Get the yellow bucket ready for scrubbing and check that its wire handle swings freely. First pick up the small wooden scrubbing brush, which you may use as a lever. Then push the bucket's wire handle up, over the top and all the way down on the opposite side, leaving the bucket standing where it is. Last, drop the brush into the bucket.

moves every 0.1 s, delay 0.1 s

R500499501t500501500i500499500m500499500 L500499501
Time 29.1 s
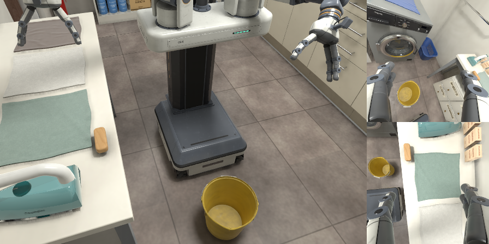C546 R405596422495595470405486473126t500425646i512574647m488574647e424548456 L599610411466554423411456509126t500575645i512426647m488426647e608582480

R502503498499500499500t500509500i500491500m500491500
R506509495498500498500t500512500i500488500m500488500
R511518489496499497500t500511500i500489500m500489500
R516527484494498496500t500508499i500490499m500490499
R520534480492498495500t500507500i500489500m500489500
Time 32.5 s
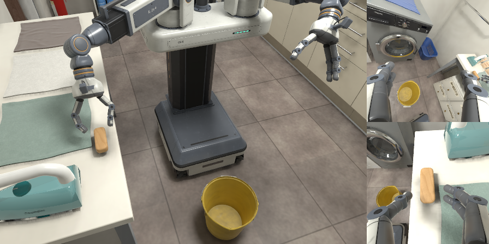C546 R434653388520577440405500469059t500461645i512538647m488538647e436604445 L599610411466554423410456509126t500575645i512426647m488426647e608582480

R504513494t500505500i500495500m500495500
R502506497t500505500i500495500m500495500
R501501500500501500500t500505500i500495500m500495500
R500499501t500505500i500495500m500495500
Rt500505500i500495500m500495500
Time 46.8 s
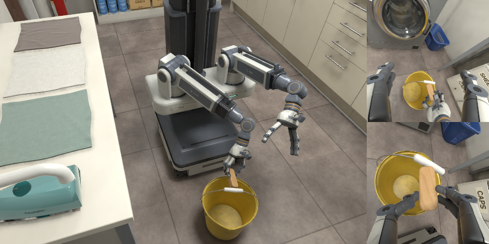C546 R559768415475578442414455476029t500477645i512523646m488523646e556715465 L599705411466554423411456509126t500575645i512426647m488426647e609677480

R497508470
R498506478
R499503488
R499500496
hold
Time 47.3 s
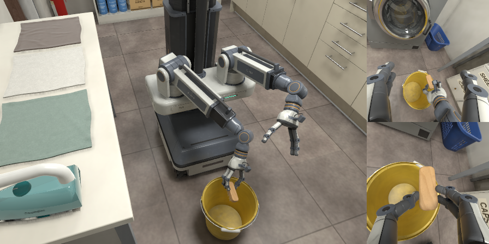C546 R558772402477577440414455475029t500477645i512523646m488523646e556718457 L599705411466554423411456509126t500575645i512426647m488426647e608677480

hold
R500507501501499498500
R500516502502497496500
R499528503503495492500
R499537505504494490500
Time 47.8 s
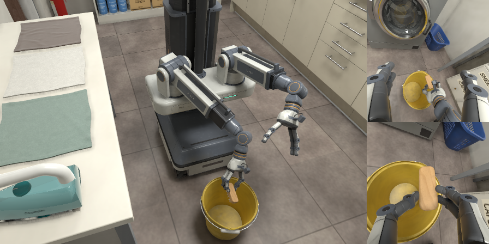C546 R558777403481579441413459472029t500477645i512523646m488523646e552722457 L599705411466554423411456509126t500575645i512426647m488426647e609677480

R499543505505493488500
R499545505506492488500
R499545505506492488500
R499545505506492488500
R499544505506492488500
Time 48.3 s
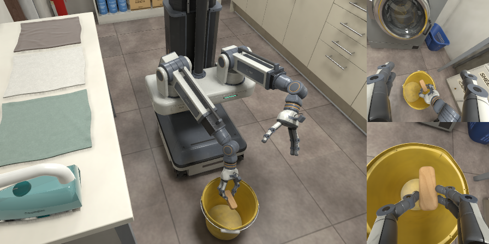C546 R558801406506586449412480458029t500477645i512523646m488523646e540738455 L599705411466554423410456509126t500575645i512426647m488426647e609677480

R499541504505493488500
R498532503504495490500
R498522502503496493500
R500510501
hold
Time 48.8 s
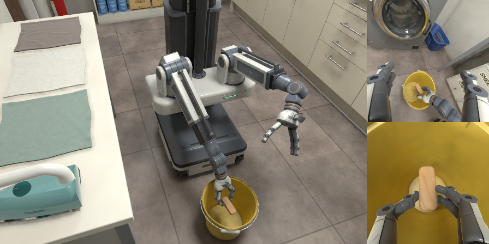C546 R558818407525587457415499448029t500477645i512523646m488523646e533751452 L599705411466554423410456509126t500575645i512426647m488426647e609677480

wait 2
Rt500524490i500479492m500479492
R500499500t500508497i500493498m500493498
Rt500499500i500501500m500501500
Rt500498500i500502500m500502500
Rt500497500i500503500m500503500
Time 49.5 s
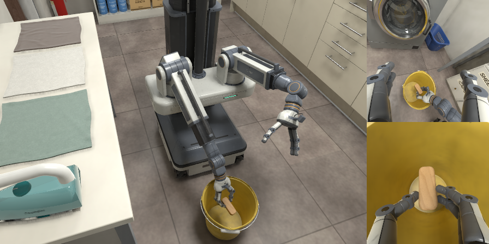C546 R558819407525587457415499448033t500475645i512524646m488525647e533751452 L599705411466554423411456509126t500575645i512426647m488426647e609677480

Rt500497500i500504500m500504500
Rt500492500i500508500m500508500
Ri500507500
hold
Rm500502500
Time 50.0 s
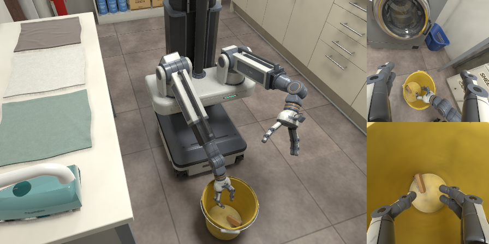C546 R558819407525587457415499448048t500467645i512532646m488533647e533751452 L599705411466554423411456509126t500575645i512426647m488426647e609677480

R500498501
R500492501t500499501i500501500
R500483500
R500471500
R499461500
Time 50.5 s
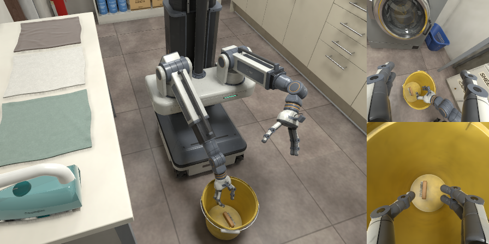C546 R558812407525587457415499448050t500466646i512533646m488533647e532745452 L599705411466554423411456509126t500575645i512426647m488426647e609677480

R500454500
R500451500
R500450500
R500451500
R500453500
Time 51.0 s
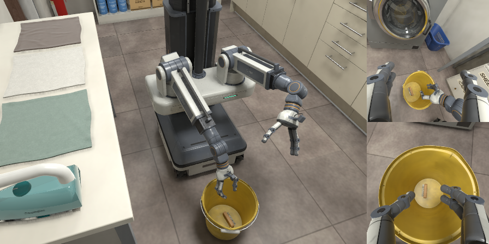C546 R558787407525587457415499448050t500466646i512533646m488533647e531725454 L599705411466554423411456509126t500575645i512426647m488426647e609677480

R500457500
R500467500
R500477500
R500488500
hold
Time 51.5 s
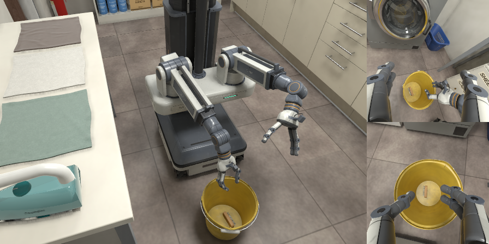C546 R558772407525587457415499448050t500466646i512533646m488533647e531713455 L599705411466554423411456509126t500575645i512426647m488426647e609677480

hold
hold
hold
hold
hold
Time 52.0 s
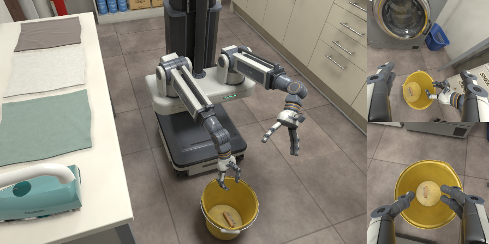C546 R558772407525587457415499448050t500466646i512533646m488533647e531713455 L599705411466554423410456509126t500575645i512426647m488426647e609677480

hold
hold
hold
hold
hold
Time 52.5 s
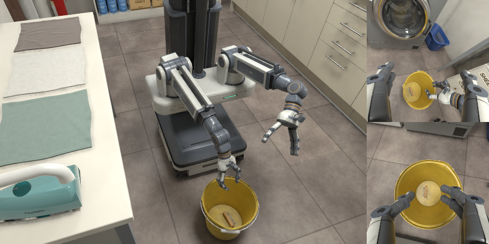C546 R558772407525587457415499448050t500466646i512533646m488533647e531713455 L599705411466554423411456509126t500575645i512426647m488426647e609677480

done
